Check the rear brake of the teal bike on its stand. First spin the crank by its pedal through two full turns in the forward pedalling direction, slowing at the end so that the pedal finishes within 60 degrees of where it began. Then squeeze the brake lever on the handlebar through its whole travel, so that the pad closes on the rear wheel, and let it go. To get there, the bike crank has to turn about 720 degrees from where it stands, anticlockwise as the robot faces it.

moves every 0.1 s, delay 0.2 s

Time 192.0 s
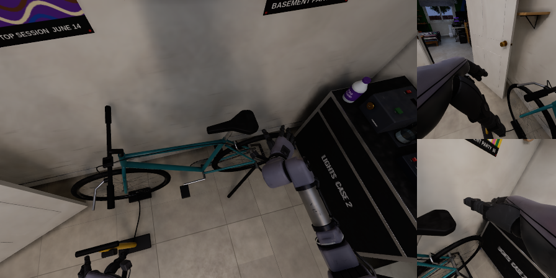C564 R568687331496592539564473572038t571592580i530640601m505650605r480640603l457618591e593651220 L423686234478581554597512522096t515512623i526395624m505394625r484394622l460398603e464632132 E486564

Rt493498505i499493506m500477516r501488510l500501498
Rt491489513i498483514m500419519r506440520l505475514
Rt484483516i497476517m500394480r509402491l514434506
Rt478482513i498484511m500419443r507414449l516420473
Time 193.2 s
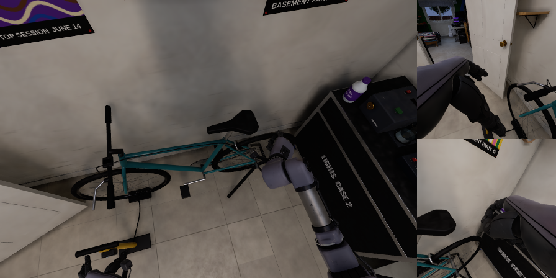C564 R569687330498592540562470573000t533578595i526610621m505541564r489537559l473536554e593651218 L424687234478582552597512521096t515512623i526395624m505394625r484394622l460398603e464633133 E486564

R502508484505492483500 L504509507491503499500
R502507484505492483500 L504510507491503498500
R503506484505492483500 L505510508490504498500
R502506484506493483500 L503509508490504499500
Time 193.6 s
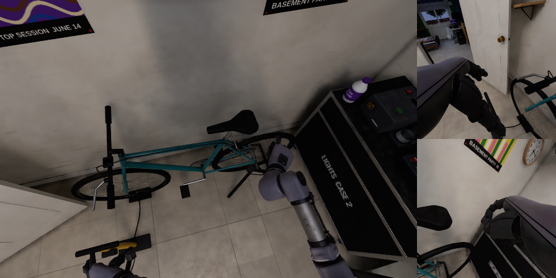C564 R570690324514588546545453576000t533578595i526610621m505541564r489537559l473536554e589652208 L426690237482588543598512516096t515512623i526395624m505394625r484394622l460398603e465637138 E486564

R502506484505493483500 L503509508491503499500
R503506484505493482500 L504510507491503498500
R503506484505493482500 L505510508491504498500
R502506484504493483500 L504510507491504498500
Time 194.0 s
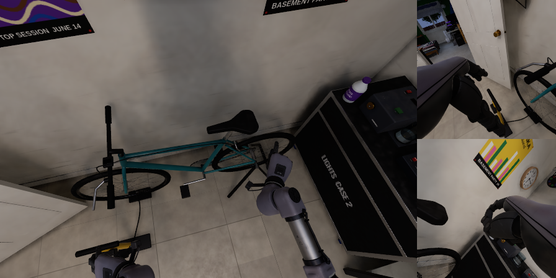C564 R572692318530579554523439576000t533578595i526610621m505541564r489537559l473536554e583651197 L427695239485594532599512510096t515512623i526395624m505394625r484394622l460398603e466641144 E486564

R503506484503492483500 L504509507491503498500
R504507483503492482500 L504509508491503499500
R503508482502492482500 L504509508491503499500
R503508482501492482500 L504510508491504498500
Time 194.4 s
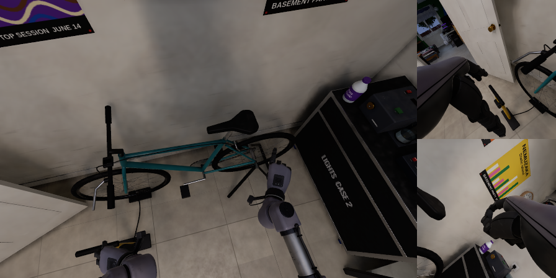C564 R573694311541567561499433574000t533578595i526610621m505541564r489537559l473536554e578649188 L429699242489597520599511503096t515512623i526395624m505394625r484394622l460398603e468645150 E486564

R504508483501492483500 L504510508491504498500
R505507483501492483500 L504510507491503498500
R505506483501492483500 L504509508491503498500
R504505485501492484500 L504509508491504498500
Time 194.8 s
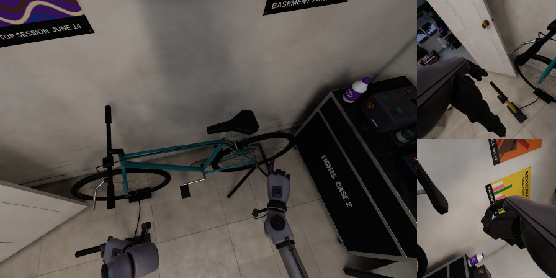C564 R575697304549555568473436572000t533578595i526610621m505541564r489537559l473536554e574647182 L431703245492599507600508497096t515512623i526395624m505394625r484394622l460398603e469648157 E486564

R502504488501492486500 L503509507492503499500
R501501491501493489500 L503507506493502499500
R500500494501496493500 L502504504495502499500
L501502502
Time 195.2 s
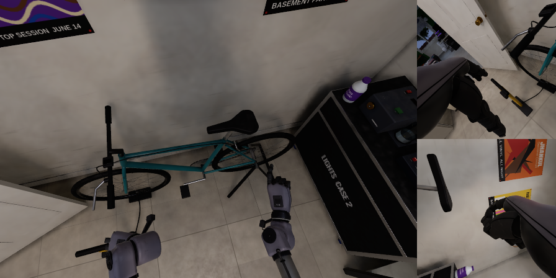C564 R576698299551545574454442567000t533578595i526610621m505541564r489537559l473536554e572646178 L432707247494600496600506492096t515512623i526395624m505394625r484394622l460398603e470650164 E486564

R500500500
R501500501500500500500
hold
R500500500 B500501504
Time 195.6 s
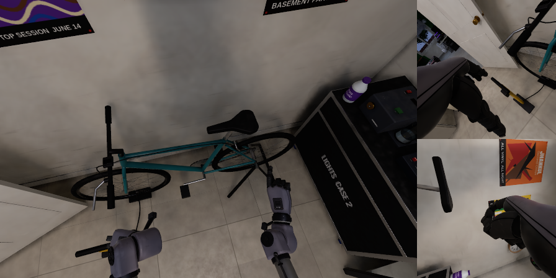C564 R576698298551543575451443566000t533578595i526610621m505541564r489537559l473536554e572645178 L433707247495600494599505491096t515512623i526395624m505394625r484394622l460398603e470650165 E486564

B500505514
B499511528
B498517543
B497522556
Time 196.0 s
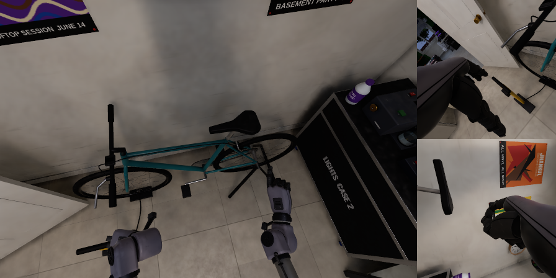C564 R577698298551543575451443566000t533578595i526610621m505541564r489537559l473536554e572646178 L433707247495600494599505491096t515512623i526395624m505394625r484394622l460398603e470650165 E486564

B496525565
B496527572
B496529577
B496529578
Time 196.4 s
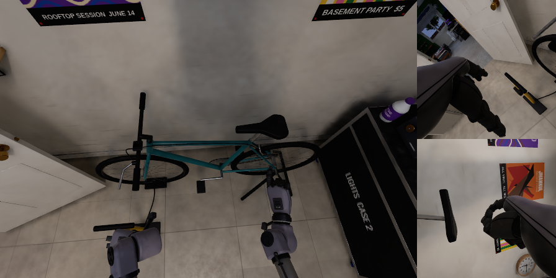C564 R576698298551543575451443566000t533578595i526610621m505541564r489537559l473536554e572646178 L433707247495600494599505491096t515512623i526395624m505394625r484394622l460398603e470650165 E486564

B495529578
B496528573
B497525564
B497521555
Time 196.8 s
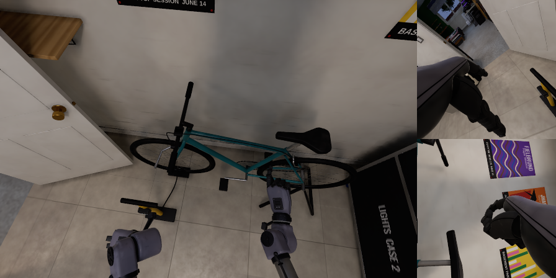C564 R576698298551543574451443566000t533578595i526610621m505541564r489537559l473536554e572645178 L432707247495600494599505491096t515512623i526395624m505394625r484394622l460398603e470650165 E486564

B498516543
B499511530
B500505515
hold
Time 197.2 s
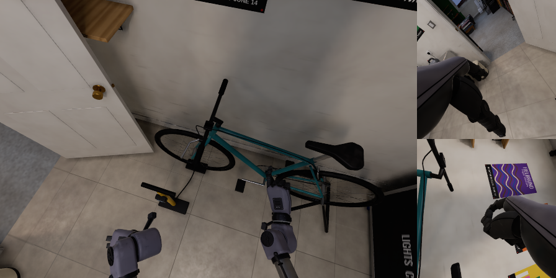C564 R576698298551543574451443566000t533578595i526610621m505541564r489537559l473536554e572645178 L432707247495600494599505491096t515512623i526395624m505394625r484394622l460398603e470650165 E486564

hold
hold
hold
hold
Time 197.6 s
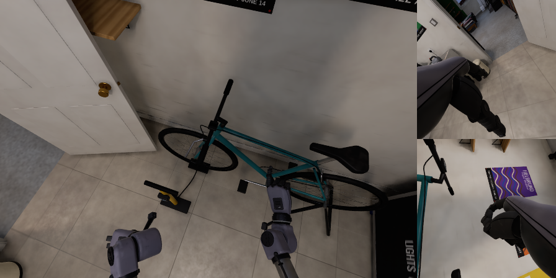C564 R576698298551543575451443566000t533578595i526610621m505541564r489537559l473536554e572645178 L433707247495600494599505491096t515512623i526395624m505394625r484394622l460398603e470650165 E486564

hold
R500502500 L500502500
R500506500e500506500 L500506500e500506500
R500510500e500511500 L500510500e500511500
R500514500e500515499 L500514500e500516500
R500517500e500518499 L500517500e500518500
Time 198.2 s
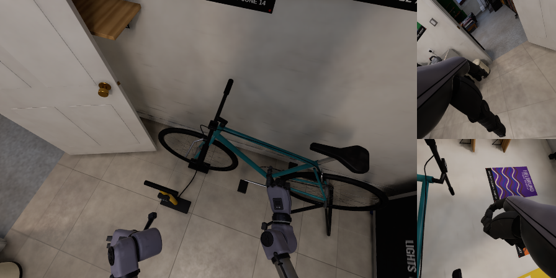C564 R576699298551543575451443566000t533578595i526610621m505541564r489537559l473536554e572646178 L433707247495600494599505491096t515512623i526395624m505394625r484394622l460398603e470650165 E486564

R500521500e500521500 L500521500e500521500
R500524500e499523501 L500524500e500522500
R500527500e498523502 L500527500e499522500
R500525500e499522502 L500525500e499522500
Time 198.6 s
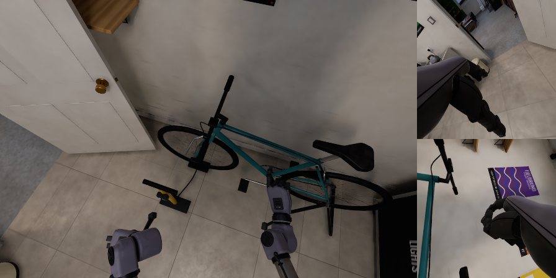C564 R576699298551543575451443566000t533578595i526610621m505541564r489537559l473536554e572646178 L433708247495600494599505491096t515512623i526395624m505394625r484394622l460398603e470650165 E486564

R500524500e499522501 L500524500e499522500
R500522500e500522500 L500522500e500522500
R500522500e500522500 L500521500e500522500
R500521500e500522500 L500521500e500522500
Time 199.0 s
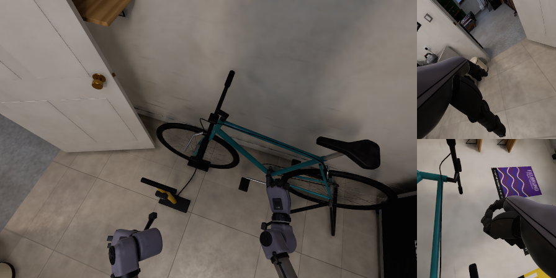C564 R576700298551543575451443566000t533578595i526610621m505541564r489537559l473536554e572646179 L433709247495600494599505491096t515512623i526395624m505394625r484394622l460398603e470651165 E486564

R500522500e500522500 L500522500e500522500
R500521500e500522499 L500521500e500522500
R500522500e500522500 L500522500e500522500
R500521500e500521500 L500521500e500522500
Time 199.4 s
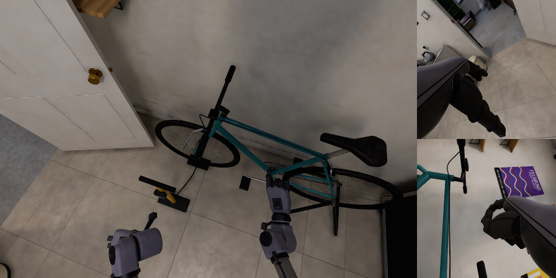C564 R576700298551543575451443566000t533578595i526610621m505541564r489537559l473536554e572646179 L433709247495600494599505491096t515512623i526395624m505394625r484394622l460398603e470651165 E486564

R500522500e500521500 L500522500e500521500
R500521500e500521500 L500521500e500521500
R500522500e500522500 L500522500e500522500
R500520500e500521499 L500520500e500522500
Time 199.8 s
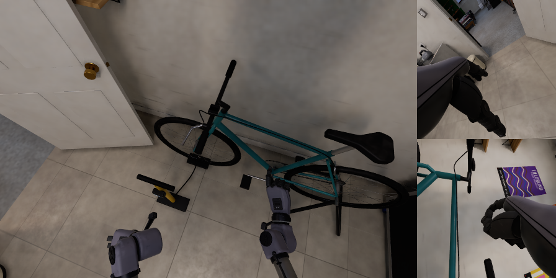C564 R576700298551543575451443566000t533578595i526610621m505541564r489537559l473536554e572646179 L433709247495600494599505491096t515512623i526395624m505394625r484394622l460398603e470651165 E486564

R500523500e500522500 L500523500e500522500
R500522500e500522500 L500522500e500522500
R500521500e500521500 L500521500e500521500
R500521500e500521499 L500520500e500521500
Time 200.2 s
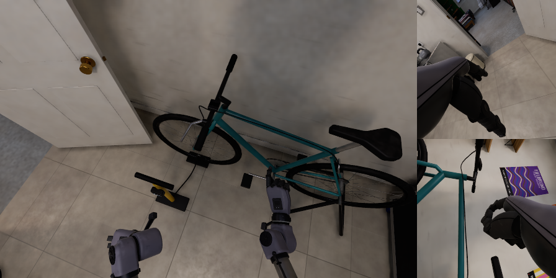C564 R576700298551543575451443566000t533578595i526610621m505541564r489537559l473536554e572646179 L433709247495600494599505491096t515512623i526395624m505394625r484394622l460398603e470651165 E486564

R500522500e500521500 L500521500e500521500
R500521500e500521500 L500521500e500521500
R500520500e500521499 L500521500e500521500
R500520500e500521499 L500521500e500521500
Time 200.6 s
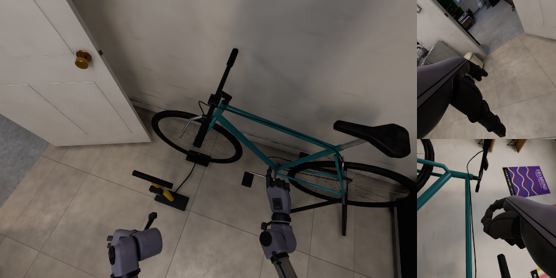C564 R576700298551543575451443566000t533578595i526610621m505541564r489537559l473536554e572646179 L433709247495600494599505491096t515512623i526395624m505394625r484394622l460398603e470651165 E486564

R500522500e500521500 L500521500e500521500
R500522500e500522500 L500522500e500522500
R500521500e500522499 L500521500e500522500
R500522500e500522499 L500522500e500522500
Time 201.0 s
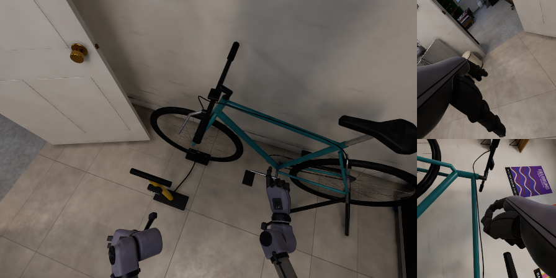C564 R576700298551543575451443566000t533578595i526610621m505541564r489537559l473536554e572646179 L433709247495600494599505491096t515512623i526395624m505394625r484394622l460398603e470651165 E486564

R500522500e500522500 L500522500e500522500
R500521500e500521500 L500521500e500521500
R500521500e500521500 L500521500e500521500
R500522500e500522500 L500522500e500522500
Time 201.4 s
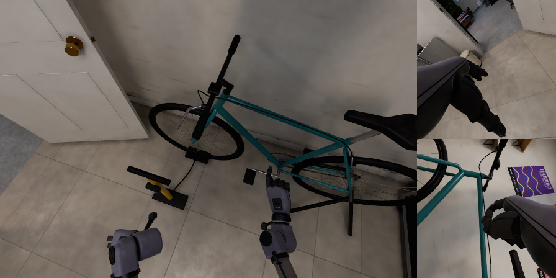C564 R576700298551543575451443566000t533578595i526610621m505541564r489537559l473536554e572646179 L433709247495600494599505491096t515512623i526395624m505394625r484394622l460398603e470651165 E486564

R500521500e500522500 L500521500e500522500
R500520500e501522499 L500520500e500522500
R500517500e501520497 L500517500e501522499
R500513500e502517497 L500513500e501518499
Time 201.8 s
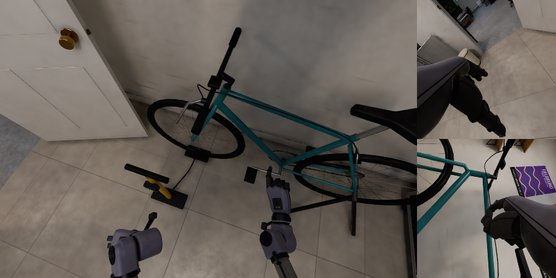C564 R576700298551543575451443566000t533578595i526610621m505541564r489537559l473536554e572646178 L433708247495600494599505491096t515512623i526395624m505394625r484394622l460398603e470650165 E486564

R500509499e501511498 L500509500e500512500
R500505500 L500505500
hold
hold
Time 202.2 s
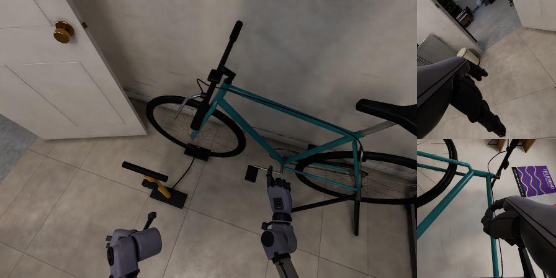C564 R576698298551543575451443566000t533578595i526610621m505541564r489537559l473536554e572645177 L433707247495600494599505491096t515512623i526395624m505394625r484394622l460398603e470650165 E486564

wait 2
R500501500 L500501500
R500504500e500504499 L500503500e500504500
R500507500e500508499 L500507500e500508500
R500511500e500512499 L500511500e500512500
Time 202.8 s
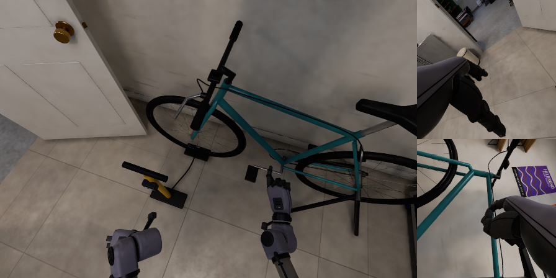C564 R576699298551543575451443566000t533578595i526610621m505541564r489537559l473536554e572646178 L433707247495600494599505491096t515512623i526395624m505394625r484394622l460398603e470651165 E486564

R500515500e500515500 L500515500e500515500
R500518500e500518500 L500519500e500519500
R500522500e500521500 L500522500e500521500
R500525499e499522501 L500525500e500522500
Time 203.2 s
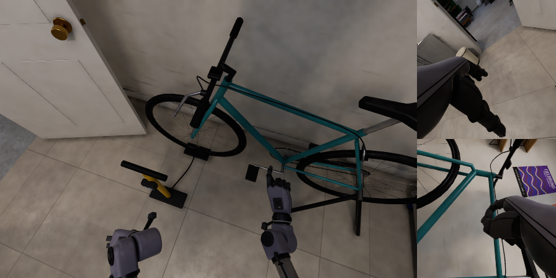C564 R576698298551543575451443566000t533578595i526610621m505541564r489537559l473536554e572647178 L433707247495600494599505491096t515512623i526395624m505394625r484394622l460398603e470651165 E486564

R500527500e498523502 L500527500e499522500
R500526500e499523502 L500526500e499522500
R500522500e500522501 L500522500e500522500
R500522500e500522500 L500522500e500521500
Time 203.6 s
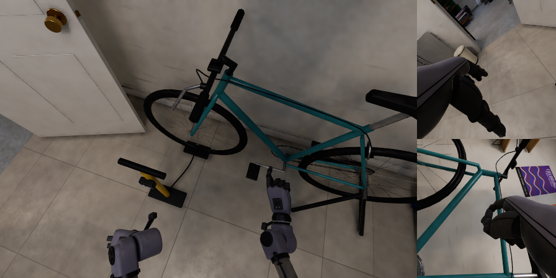C564 R576700298551543575451443566000t533578595i526610621m505541564r489537559l473536554e572647179 L433709247495600494599505491096t515512623i526395624m505394625r484394622l460398603e470652165 E486564

R500522500e500522500 L500522500e500522500
R500521500e500522500 L500521500e500522500
R500521500e500522500 L500521500e500522500
R500523500e500522500 L500523500e500522500
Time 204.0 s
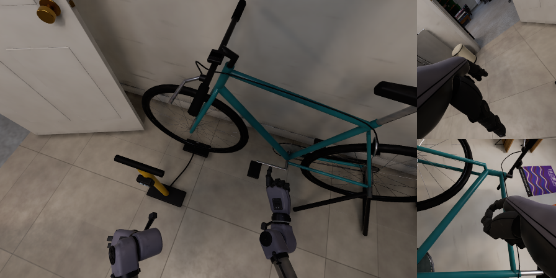C564 R576700298551543575451443566000t533578595i526610621m505541564r489537559l473536554e572647178 L433709247494600494599505491096t515512623i526395624m505394625r484394622l460398603e470652165 E486564

R500523500e500522500 L500523500e500522500
R500521500e500521500 L500521500e500522500
R500521500e500521500 L500521500e500521500
R500522500e500522500 L500522500e500522500
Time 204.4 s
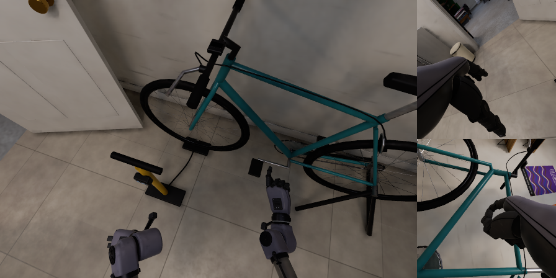C564 R576700298551543575451443566000t533578595i526610621m505541564r489537559l473536554e572647179 L433709247494600494599505491096t515512623i526395624m505394625r484394622l460398603e470652165 E486564

R500521500e500522500 L500521500e500522500
R500521500e500522499 L500520500e500522500
R500522500e500522500 L500522500e500522500
R500522500e500522500 L500523500e500522500
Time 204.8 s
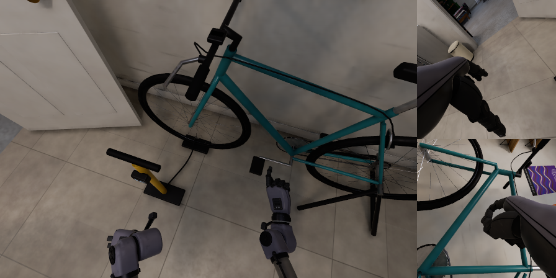C564 R576700298551543575451443566000t533578595i526610621m505541564r489537559l473536554e572647178 L433709247495600494599505491096t515512623i526395624m505394625r484394622l460398603e470652165 E486564

R500521500e500522500 L500522500e500522500
R500522500e500522500 L500521500e500522500
R500524500e500523501 L500523500e500522500
R500522500e500522500 L500522500e500522500
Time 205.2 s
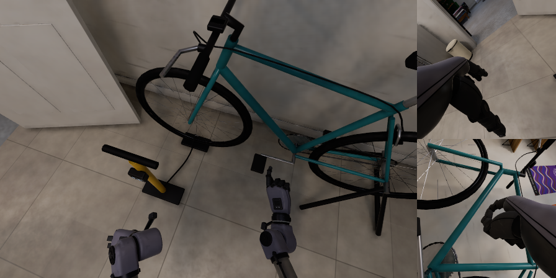C564 R576700298551543575451443566000t533578595i526610621m505541564r489537559l473536554e572647178 L433709247495600494599505491096t515512623i526395624m505394625r484394622l460398603e470652165 E486564

R500522500e500522500 L500522500e500522500
R500523500e500522500 L500522500e500522500
R500520500e500521499 L500520500e500521500
R500521500e500521500 L500522500e500521500
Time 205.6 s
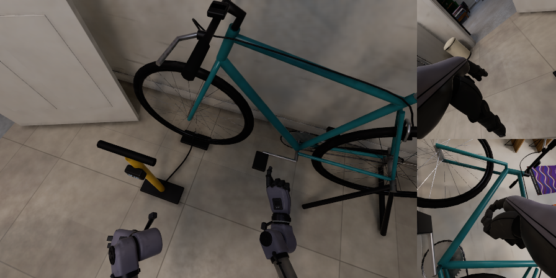C564 R576700298551543575451443566000t533578595i526610621m505541564r489537559l473536554e571647179 L433709247495600494599505491096t515512623i526395624m505394625r484394622l460398603e470652165 E486564

R500522500e500521500 L500522500e500521500
R500521500e500521500 L500521500e500521500
R500520500e500521499 L500520500e500521500
R500522500e500522500 L500522500e500522500
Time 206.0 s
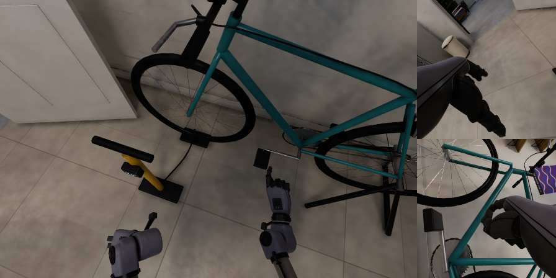C564 R576700298551543575451443566000t533578595i526610621m505541564r489537559l473536554e571647179 L433709247495600494599505491096t515512623i526395624m505394625r484394622l460398603e470652165 E486564

R500522500e500522500 L500522500e500522500
R500522500e500522500 L500521500e500522500
R500520500e500521499 L500520500e500521500
R500519500e501521498 L500520500e500522500
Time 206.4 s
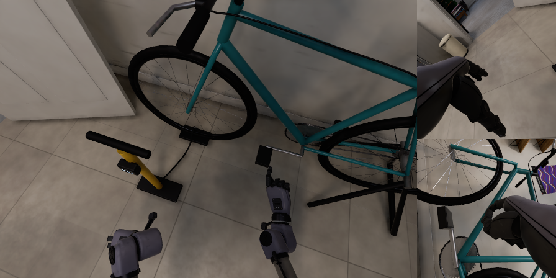C564 R576700298551543575451443566000t533578595i526610621m505541564r489537559l473536554e572647179 L433709247495600494599505491096t515512623i526395624m505394625r484394622l460398603e470652165 E486564

R500516500e502520497 L500516500e501522499
R500512500e501516497 L500512500e501517499
R500508499e501509499 L500508500e500510500
R500504500 L500504500e500503500
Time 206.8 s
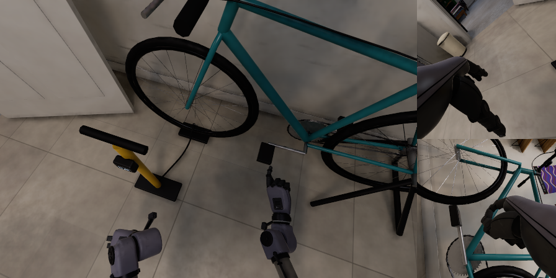C564 R576698298551543575451443566000t533578595i526610621m505541564r489537559l473536554e572646178 L433707247495600494599505491096t515512623i526395624m505394625r484394622l460398603e470651165 E486564

hold
hold
R500500500
hold
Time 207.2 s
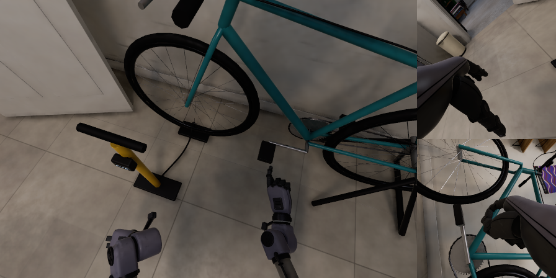C564 R576698298551543575451443566000t533578595i526610621m505541564r489537559l473536554e572646178 L433707247494600494599505491096t515512623i526395624m505394625r484394622l460398603e470650165 E486564

hold
R502502507
R505504517499500500500
R507507526498500500500
R507511531497500500500
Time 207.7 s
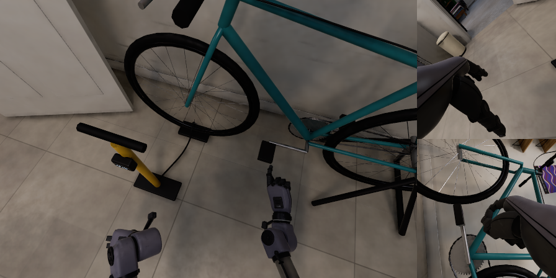C564 R577699301551543574451444566000t533578595i526610621m505541564r489537559l473536554e574647180 L432707247494600494599505491096t515512623i526395624m505394625r484394622l460398603e470650165 E486564

R505517528496500500500
R501523521494500501500
R497527511493500501500
R496528504492500500500
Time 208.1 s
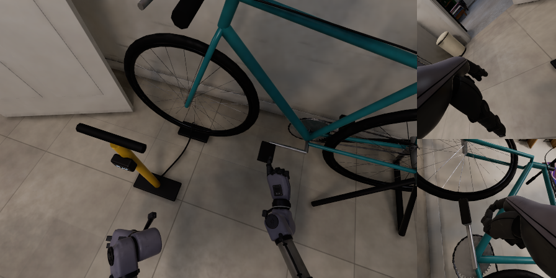C564 R579705312551547572451447569000t533578595i526610621m505541564r489537559l473536554e578651191 L433707248495600494599505491096t515512623i526395624m505394625r484394622l460398603e470650165 E486564

R498530499492500500500
R501533498491500500500
R505540496490501499500i500499501
R510543495489501499500i500498501
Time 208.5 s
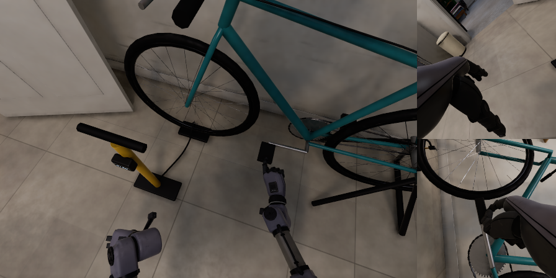C564 R579718313551555566451455575000t533578595i527611620m505541564r489537559l473536554e577652197 L433707247494600494599505491096t515512623i526395624m505394625r484394622l460398603e470650165 E486564

R518547492487502498500
R527548490487502498500i500498501
R536544486488502497500i500498501
R544540483489503496500
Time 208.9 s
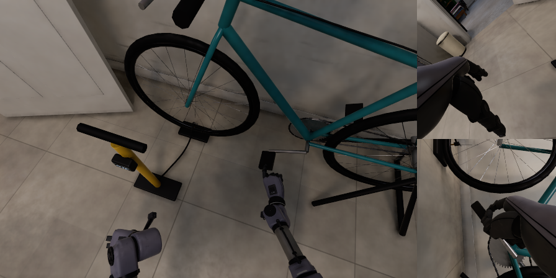C564 R585736310554564556452469582000t533578595i527611621m505541564r489537559l473536554e578654205 L432707247494600494599505491096t515512623i526395624m505394625r484394622l460398603e470650165 E486564

R548532482492503495500i500498501
R551524481494503495500i500497501
R553515480496503495500
R556508479497503495500
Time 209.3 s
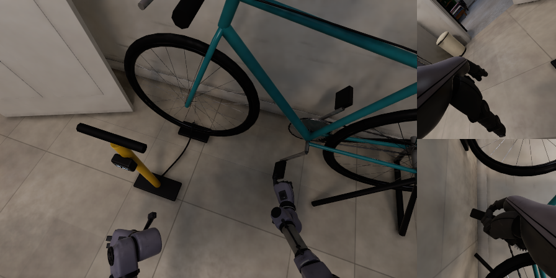C564 R604750302559566546453481586000t533578595i526610621m505541564r489537559l473536554e582654213 L433707247495600494599505491096t515512623i526395624m505394625r484394622l460398603e470650165 E486564

R557500479500502495500
R556493480502502495500
R555484480504502495500
R551477481506502495500
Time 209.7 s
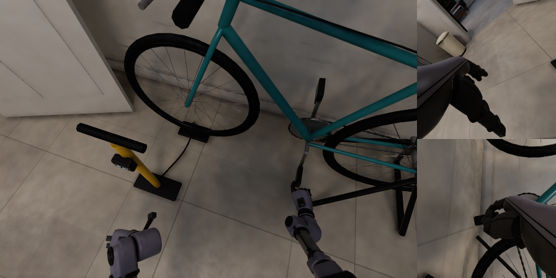C564 R628750294565562544455485588000t533578595i526610621m505541564r489537559l473536554e590652215 L432707247495600494599505491096t515512623i526395624m505394625r484394622l460398603e470650165 E486564

R548469482508501495500
R544463484509501496500
R537456487511500497500
R531451490513500497500i500500501
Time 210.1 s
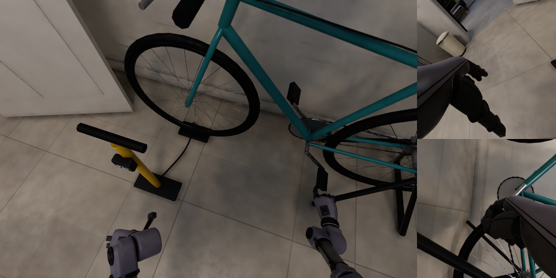C564 R647738287569554548455479587000t533578595i526609622m505541564r489537559l473536554e602647206 L432707247495600494599505491096t515512623i526395624m505394625r484394622l460398603e470650165 E486564

R522446494514499497500i500501500
R513443498515499498500
R503442502515498499500
R494442506515497500500i500501499
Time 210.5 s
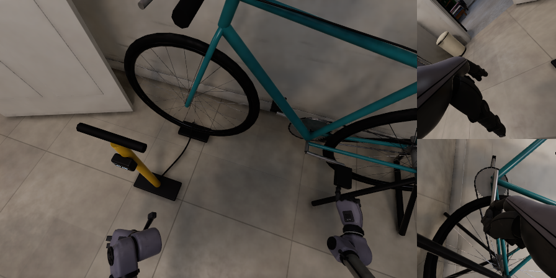C564 R657716284570542558453465581000t533578595i526609622m505541564r489537559l473536554e616636194 L433707247495600494599505491096t515512623i526395624m505394625r484394622l460398603e470650165 E486564

R484446510514497500500
R475449513514497501500
R466453516513496502500i500502499
R461460518511496502500
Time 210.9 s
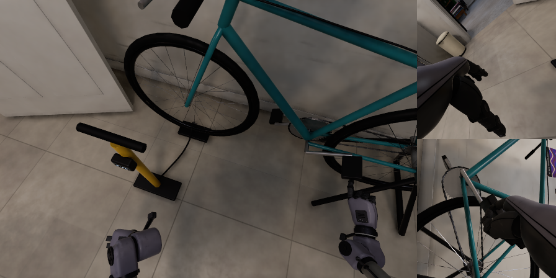C564 R651693287567530568451450571000t533578595i526609622m505541564r489537559l473536554e626624188 L433707247495600494599505491096t515512623i526395624m505394625r484394622l460398603e470650165 E486564

R455467520509496503500
R450474521507496503500
R446482521505496504500i500502499
R445489521503496504500
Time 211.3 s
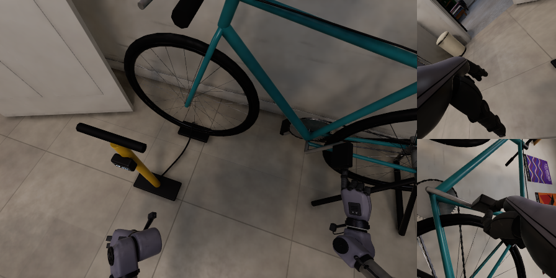C564 R633679295562523575449439561000t533578595i526610621m505541564r489537559l473536554e626623186 L433707247495600494599505491096t515512623i526395624m505394625r484394622l460398603e470650165 E486564

R444498521501495504500
R444505521499495504500i500501500
R446514519496496504500
R446521518494496504500
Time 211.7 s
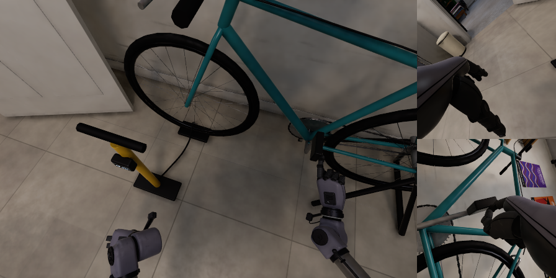C564 R611677304557525578450435557000t533578595i526610621m505541564r489537559l473536554e611634184 L433707247494600494599505491096t515512623i526395624m505394625r484394622l460398603e470650165 E486564

R450530516492497504500
R454537515491497503500
R462540512490497503500
R470542508489498502500
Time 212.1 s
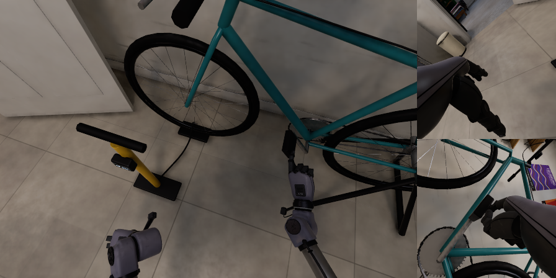C564 R590688311553535577451439562000t533578595i526610621m505541564r489537559l473536554e589646186 L433707247494600494599505491096t515512623i526395624m505394625r484394622l460398603e470650165 E486564

R482531504491499501500
R492515501495499501500
R499503500
Ri500499500
